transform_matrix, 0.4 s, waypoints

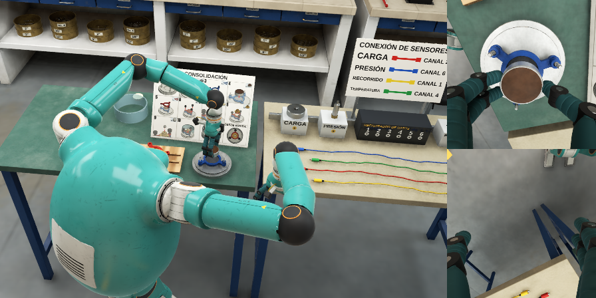R 297 -383 162, 0 0 -100, 0 100 0, 126, tips 0 -75 146, 12 74 147, -12 74 147. L 464 -3 89, -1 -1 -100, 97 22 -2, 46, tips 0 33 145, 12 -31 146, -12 -30 146. Base. Camera -615 -771 1260, 62 42 -66, 58 -81 4
right matrix: -1.000 -0.002 -0.004 0.297 -0.002 1.000 0.001 -0.383 0.004 0.001 -1.000 0.162; gripper: 0.126; thumb: 0.000 -0.075 0.146; index: 0.012 0.074 0.147; middle: -0.012 0.074 0.147
left matrix: -0.225 0.974 -0.015 0.464 0.974 0.225 -0.009 -0.003 -0.005 -0.017 -1.000 0.089; gripper: 0.046; thumb: 0.000 0.033 0.145; index: 0.012 -0.031 0.146; middle: -0.012 -0.030 0.146
base: 0.000 0.000 0.000

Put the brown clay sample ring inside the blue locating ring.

left matrix: -0.225 0.974 -0.012 0.465 0.974 0.225 -0.011 -0.003 -0.008 -0.014 -1.000 0.072; gripper: 0.031; thumb: 0.000 0.022 0.143; index: 0.012 -0.021 0.144; middle: -0.012 -0.021 0.144
